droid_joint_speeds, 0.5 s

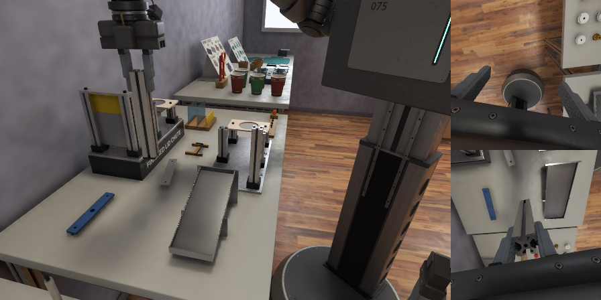R joints 122 20 -129 71 -75 37 89, 622 -280 1162, 0 0 -100, -73 69 0, 30. L joints 113 28 -127 79 -69 25 -23, 609 315 1067, 0 0 -100, 30 -95 0, 110. Torso joints 805. Base. Camera 817 258 1301, -54 -70 -47, -79 61 1

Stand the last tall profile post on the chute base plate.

[0.00, 0.00, 0.01, 0.02, 0.00, -0.01, 0.01, 1.00, 0.00, 0.01, 0.00, 0.00, 0.00, 0.00, 0.00, 0.00, 0.000, 0.028, -0.004, -0.577]
